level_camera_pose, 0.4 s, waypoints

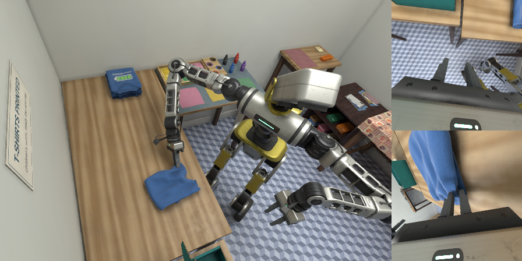R 53 993 557, 22 74 -64, -35 67 66, 14. L 421 854 278, -34 94 -10, -25 1 97, 39. Base. Camera 1028, 12 78 61, 99 -15 0
R513748389522574436465567566014 L605713320466594490475501597039 B500500500

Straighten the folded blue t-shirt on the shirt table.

R513747391522574436465567565014 L600713322464593493485501599039
